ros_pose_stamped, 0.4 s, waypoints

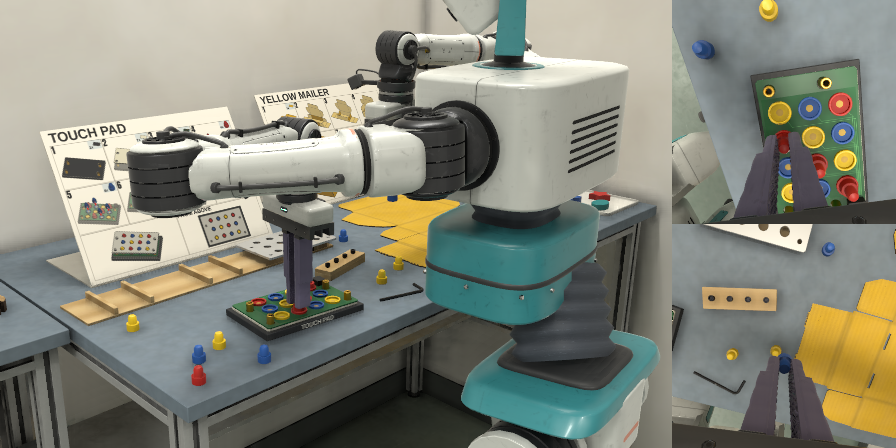R 358 -139 975, 0 0 -100, 0 -100 0, 12. L 320 178 866, 0 0 -100, 97 -23 0, 12. Base. Camera -446 1027 1354, 60 -74 -30, -78 -63 0
right_pose: {position: {x: 0.3579, y: -0.1387, z: 0.9754}, orientation: {x: 1.000, y: -0.002, z: 0.001, w: 0.002}}
right_gripper: {position: 0.0119}
left_pose: {position: {x: 0.3199, y: 0.1778, z: 0.8661}, orientation: {x: 0.783, y: 0.622, z: 0.001, w: 0.001}}
left_gripper: {position: 0.0123}
base: {forward: 0.0000, left: 0.0000, turn_left: 0.000}

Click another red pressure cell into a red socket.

right_pose: {position: {x: 0.3574, y: -0.1386, z: 0.9756}, orientation: {x: 1.000, y: -0.007, z: 0.000, w: 0.001}}
right_gripper: {position: 0.0002}
left_pose: {position: {x: 0.3199, y: 0.1778, z: 0.8661}, orientation: {x: 0.784, y: 0.621, z: 0.001, w: 0.001}}
left_gripper: {position: 0.0003}
